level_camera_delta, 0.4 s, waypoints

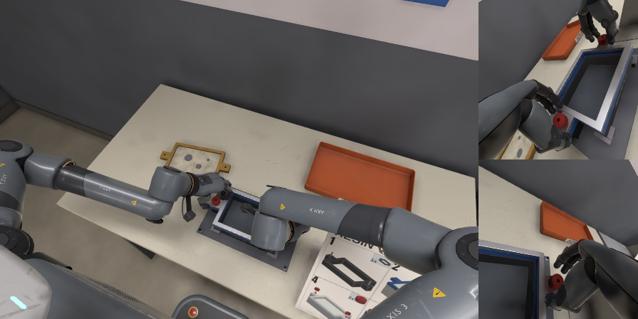R 121 757 262, 0 100 -1, 81 0 59, 46, tips 16 15 123, 26 77 124, 6 78 124, -13 40 66. L -96 758 354, -1 100 -1, -82 -1 -57, 47, tips 17 -15 123, 26 -78 124, 6 -78 125, -13 -40 67. Base. Camera 1699, -3 83 55, 100 3 0

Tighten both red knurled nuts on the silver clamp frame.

R500501499500445501501t500500500i500500500m500500500r500500499 L502501500501444500501t500500500i500500500m500500500r500500500 B500500500
